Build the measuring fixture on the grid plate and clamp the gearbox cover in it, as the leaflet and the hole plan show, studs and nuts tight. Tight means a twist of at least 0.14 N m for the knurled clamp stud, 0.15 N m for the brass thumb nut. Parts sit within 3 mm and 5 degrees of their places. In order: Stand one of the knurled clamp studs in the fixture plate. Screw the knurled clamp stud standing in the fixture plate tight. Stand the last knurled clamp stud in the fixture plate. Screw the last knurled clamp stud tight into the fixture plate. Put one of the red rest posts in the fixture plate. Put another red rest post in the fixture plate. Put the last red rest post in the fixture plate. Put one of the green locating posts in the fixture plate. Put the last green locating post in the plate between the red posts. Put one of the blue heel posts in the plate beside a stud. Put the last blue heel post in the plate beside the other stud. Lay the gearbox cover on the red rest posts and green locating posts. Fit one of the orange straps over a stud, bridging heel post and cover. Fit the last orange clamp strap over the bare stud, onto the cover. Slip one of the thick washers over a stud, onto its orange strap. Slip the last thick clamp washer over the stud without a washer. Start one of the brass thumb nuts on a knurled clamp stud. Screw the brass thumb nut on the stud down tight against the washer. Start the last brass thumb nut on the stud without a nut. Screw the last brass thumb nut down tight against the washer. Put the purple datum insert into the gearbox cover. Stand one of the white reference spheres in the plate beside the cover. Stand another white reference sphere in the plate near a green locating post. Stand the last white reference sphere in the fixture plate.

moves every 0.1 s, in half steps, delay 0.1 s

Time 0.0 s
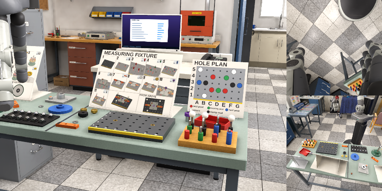C515 R442529382500600500462500592152t500408676i530590678m500590678r470590678e353425405

hold
B503500500
B511500502
B521500503
B532500505
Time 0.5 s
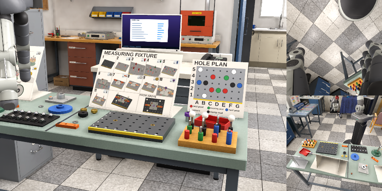C515 R446528384501600500462500592152t500408676i530590678m500590678r470590678e358425407

B542500506
B549500508
B556500509
B561501510
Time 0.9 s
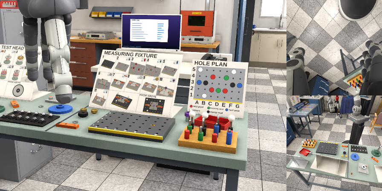C515 R467529395500600500460500591152t500408676i530590678m500590678r470590678e377425416

B565501510
B566501508
B565500508
B563500509
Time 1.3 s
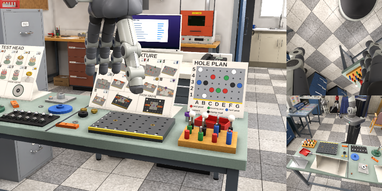C515 R494529411500600500457500590152t500408676i530590678m500590678r470590678e404425429

B560501510
B554501509
B547500506
B538500504
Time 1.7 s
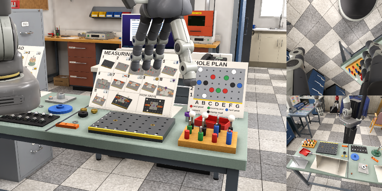C515 R516529425500600500455500589152t500408676i530590678m500590678r470590678e426425441

B528500504
B517500503
B507500501
hold
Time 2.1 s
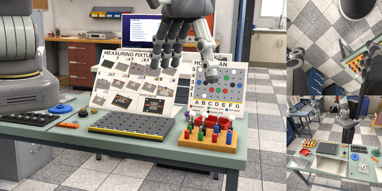C515 R524529430500600500454500589152t500408676i530590678m500590678r470590678e433425445

hold
hold
hold
Ri500502499r500502499
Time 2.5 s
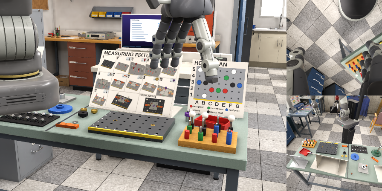C515 R524529430500600500454500589152t500408676i530590678m500590678r470590678e433425445

Ri500511495r500511495
Ri500517491r500517491
Ri500523487r500523487
Ri500521487r500521487
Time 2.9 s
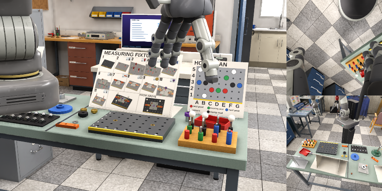C515 R524529430500600500454500589152t500408676i530606670m500590678r470606670e433425445

Ri500518487r500518487
Ri500511491r500511491
hold
hold
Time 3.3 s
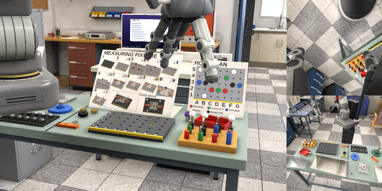C515 R524529430500600500454500589152t500407676i530624658m500590678r470624658e433425445

R504500512t500509500m500492500
R511500529t500512500m500488500
R523500555t500511500m500489500
R535500580500502500500t500509499m500490499
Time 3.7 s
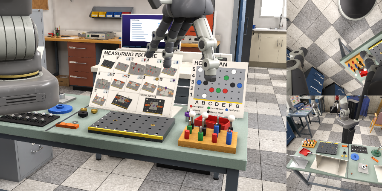C515 R526529436500600500454500589137t500418677i530625657m500579679r470625657e435425445

R547500602500504500500t500508499m500489499
R553500618t500507499m500489499
R553500625500502500500t500507500m500488500
R552500627500504500500t500507500m500487500
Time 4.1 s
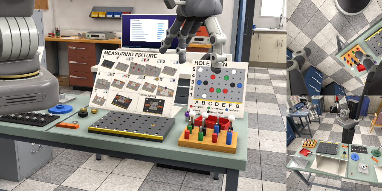C515 R537529461499600500456500590116t500427676i530625657m500566678r470625657e446428446

R557500623501504498500t500507500m500487500
R561502621t500508500m500487500
R556502620501502498500t500509500m500487500e578538524
R554500624501504498500t500509500m500488500e577542533
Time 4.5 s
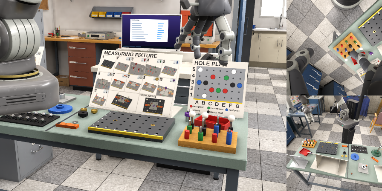C515 R550529488499600500459500591092t500434676i530625657m500550678r470625657e463436451

R554498624501504498500t500510500m500488500
R554500624t500510500m500488500
R554500624501502498500t500510500m500488500
R553506618501504498500t500510500m500488500
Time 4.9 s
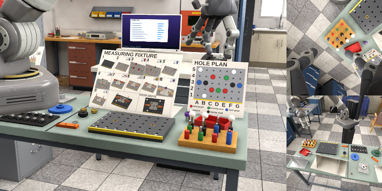C515 R562529515499600500461500592067t500445676i530625657m500536678r470625657e479447464

R542536594t500511500m500495500
R530574566t500512500m500495500
R517608531t500512500
R508628506502500497500t500512500e529540489
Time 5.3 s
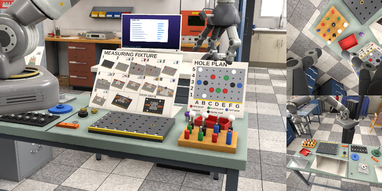C515 R568543531499600499463500593047t500458676i530625657m500528678r470625657e490460476

R502634497t500512500e530540481
R502628497t500503499i500499501m500495499r500499501e531544487
R501616498t500510497i500495504m500482495r500495504e527544492
R498602499501500498500t500502500i500501500m500499500r500501500e522540496
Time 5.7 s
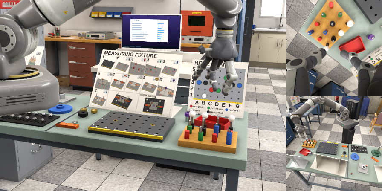C515 R569571532499600500463500593032t500467675i530623658m500522677r470623658e497470474

R498572496t500510498i500497502m500491497r500497502
R499542494t500501501i500503498m500510503r500503498
R499518494t500501501
hold
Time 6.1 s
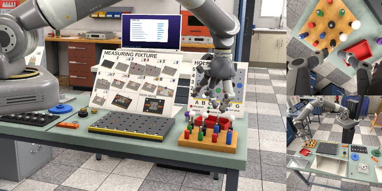C515 R569583531500600500463500593028t500472675i530625657m500523677r470625657e499475474

hold
hold
R498490499
R498480499
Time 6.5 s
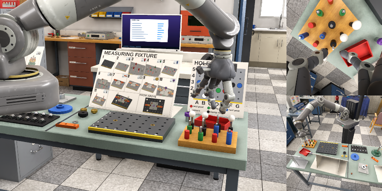C515 R569582531500600500463500593032t500471676i530624658m500526678r470624658e499474474

R501464498
R503464499500502500500
R504508501500510500500
R503564499500516500500
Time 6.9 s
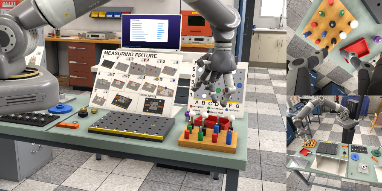C515 R569577531500600500466500594032t500471676i530624658m500527678r470624658e498472474

R503592499500512500500
R500586500
R498568499e517540500
R498550499
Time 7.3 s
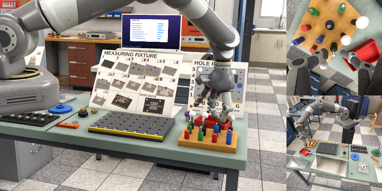C515 R569596531500600500471500596032t500471676i530624658m500527678r470624658e502482475

R500534500
R500522500500500500500
R500510500
R500504500
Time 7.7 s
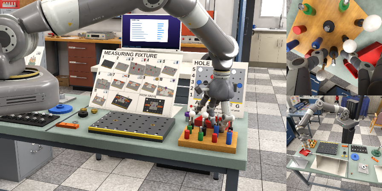C515 R569601531500600500471500596032t500471676i530624658m500527678r470624658e503485476

hold
hold
Rt500505500m500495500
R501498498
Rt500505500m500495500
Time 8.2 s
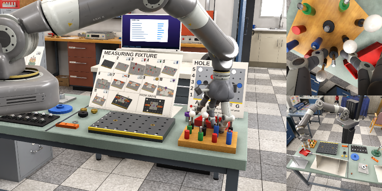C515 R569601531500600500471500596026t500474676i530624658m500523678r470624658e503485475

Rt500505500m500495500
Rt500505500m500495500
Rt500503499m500496498
Rt500508497i500498502m500487495r500498502
Rt500513494i500494505m500479491r500494505
Rt500515494i500491508m500477490r500491508
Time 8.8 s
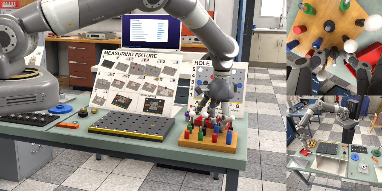C515 R569601531500600500471500596020t500477676i530623659m500520678r470623659e503485475

Rt500515494i500491507m500476490r500491507
Ri500492506r500492506
Ri500494504r500494504
R500496500i500498502r500498502
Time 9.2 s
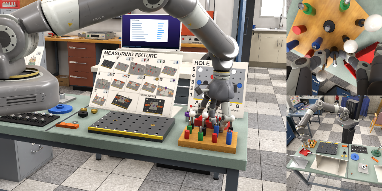C515 R569601531500600500471500596019t500478675i530610669m500520678r470610669e503485475

R500488500
R500476500
R500460500i500499500r500499500
R497444501i500497502r500497502
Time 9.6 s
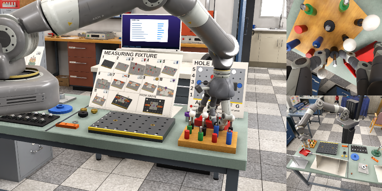C515 R569598531500600500471500596019t500478675i530608670m500520678r470608670e502482475

R496420502i500495503r500495503
R487408505500496500500
R450432517500478500500
R410468526499458502500e472446481
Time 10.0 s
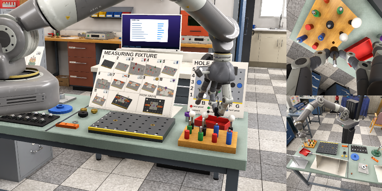C515 R567581532501600501468500595018t500478675i530603673m500520678r470603673e497470473

R395490530499446502500
R398498525501440503500i500498501r500498501
R399498524501436503500
R400498526502436501500
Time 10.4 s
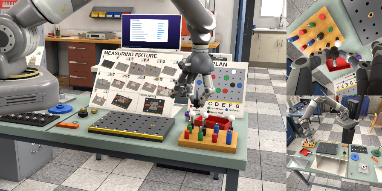C515 R545579538500600500432500573018t500478675i530602673m500520678r470602673e491461470

R400498529501436503500
R402498527501436503500
R403498529501436503500e489484498
R403498529501438503500e492490502
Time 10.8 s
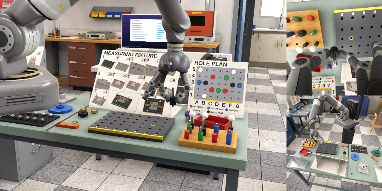C515 R523578544499600501405499531018t500478675i530602674m500520678r470602674e487455469

R405498530501438503500i500498501r500498501
R402498530501436503500
R400498529499436502500
R400498529499438502500
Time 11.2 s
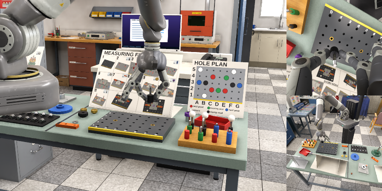C515 R501578550498600500402498482018t500478675i530600674m500520678r470600674e484452472

R399500531499438502500
R399504531499440502500
R409528528501454503500e510518538
R427556523501472503500
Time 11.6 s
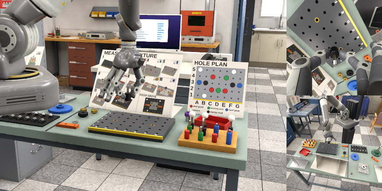C515 R480579557498600498420498440018t500478675i530600675m500520678r470600675e484453480

R458572512501486503500
R485572504
R498554499500500500500
R502532497
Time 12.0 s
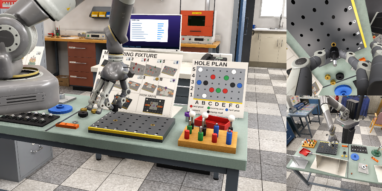C515 R472595559497600497426496433018t500478675i530600675m500520678r470600675e488461489

R501512498
R500502500
hold
hold
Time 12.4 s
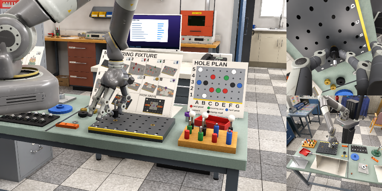C515 R472597559497600498426496433018t500478675i530600675m500520678r470600675e488462490

R501500498503500499500
R501502498506500499500
R501504498
R501508498
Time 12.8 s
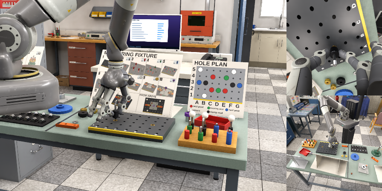C515 R472598559498600500426498433018t500478675i530600675m500520678r470600675e488462489

R500510500
R500510500
R500510500
R503510499
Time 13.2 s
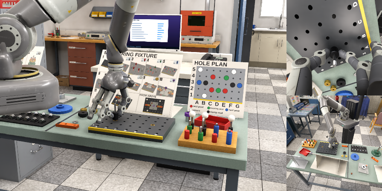C515 R472600559498600500426498433018t500478675i530600675m500520678r470600675e489463490

R501498498
hold
hold
hold
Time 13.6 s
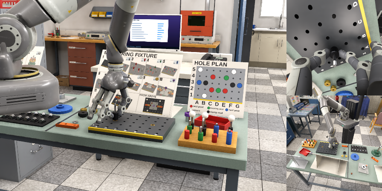C515 R472600559498600500426498433018t500478675i530600675m500520678r470600675e489463490

hold
hold
R503498499502528501500t500516494i500499500m500473489r500499500
R501498498501558503500t500517493m500471487
R501498498498580506500t500518493i500499500r500499500
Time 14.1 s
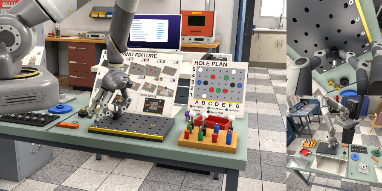C515 R472600559497600501413498450018t500478675i530599675m500520678r470599675e488462490

R501498498498596506500i500497501r500497501
R498496499497604505500e469468520
R498496499497604505500i500497501r500497501e452456535
R497498498498606503500e435448545
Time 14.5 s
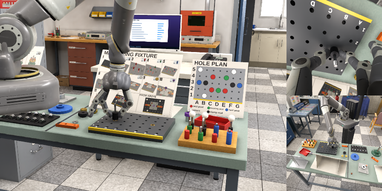C515 R472600559494600502403494524018t500479675i530596676m500520678r470596676e483456494

R497498498499608502500e419446556
R498496499499608502500e423456549
R497496501500604500500
R498496499500604500500
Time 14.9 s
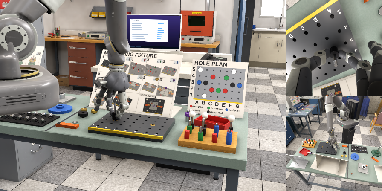C515 R471600559497600506452494587018t500478675i530595676m500520678r470595676e467447504

R497496501500608500500
R499498502500608500500
R499498502501608498500
R499498502501608498500
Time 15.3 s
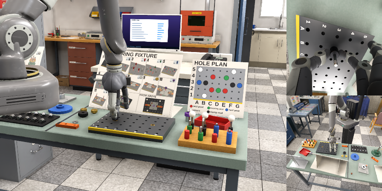C515 R471600559502600506532493594018t500478675i530595676m500520678r470595676e455443512

R499498502500608500500
R501496503500608500500
R501496503501608498500
R501496503501610498500
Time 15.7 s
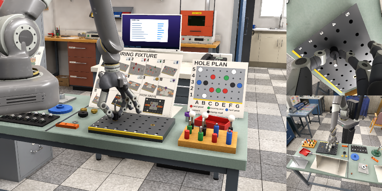C515 R471600560506600502592494539018t500478675i530595676m500520678r470595676e444443520

R501496503501610498500
R501498503498608499500
R502498501498608499500
R502498501501608498500
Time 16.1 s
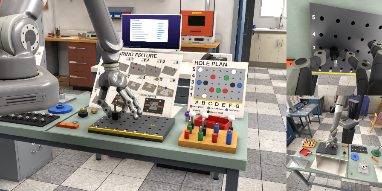C515 R472600560506600497590493458018t500478675i530595676m500520678r470595676e434445527

R502498501501608498500
R503498499498608499500
R503496499498606499500
R503496499500574500500
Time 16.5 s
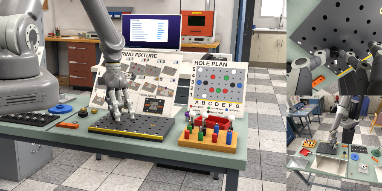C515 R472600560502600493530493405018t500478675i530595676m500520678r470595676e426448533

R501496498500532500500
hold
hold
R500498500500500500500
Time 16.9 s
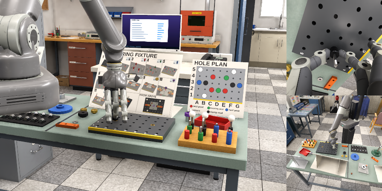C515 R472600560501600493516493401018t500478675i530595676m500520678r470595676e425449534

hold
hold
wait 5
R500498500500498500500t500515494m500474488
R501498498500496500500t500506498m500489496
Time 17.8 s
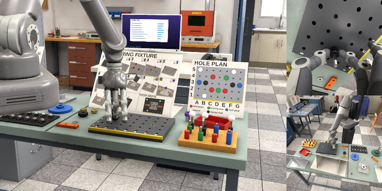C515 R472600560501600493516493401018t500478675i530595676m500520678r470595676e425449534

R503498499500496500500t500499500m500501500
R502498501498492499500t500498500m500502500
R500498500498472499500t500497500m500503500
R498500499500450500500t500497500m500502500
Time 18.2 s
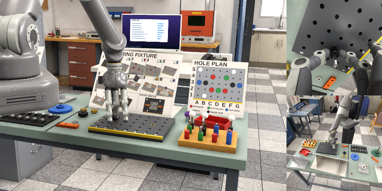C515 R472600560502600493522493403023t500476676i530595676m500523679r470595676e425448534

R498500499500424500500m500502500
R501498498500404500500i500504498r500504498
R501500498500394500500i500515492r500515492
R498500499500394500500t500499500i500520489r500520489
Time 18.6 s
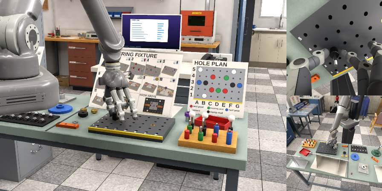C515 R472600560506600495575493434027t500474676i530597675m500525679r470597675e431445529

R498500499500394500500i500520488r500520488
R498498499499394502500i500515489r500515489
R501498498499396502500i500510492r500510492
R501500498502396501500
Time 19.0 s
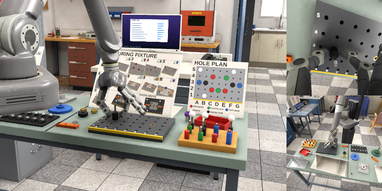C515 R471600560507600500599493511028t500473676i530620662m500525679r470620662e440443522

R501500498502396501500i500505496r500505496
R501500498500394500500
R500500500499394502500
R500500500499394502500i500502498r500502498
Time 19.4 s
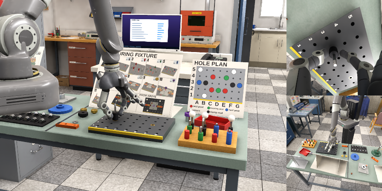C515 R471600560505600505560493580028t500473676i530623659m500525679r470623659e451443515

R501500498500396500500
R501500498500396500500
R500500500499396502500i500503497r500503497
R502500501501394503500
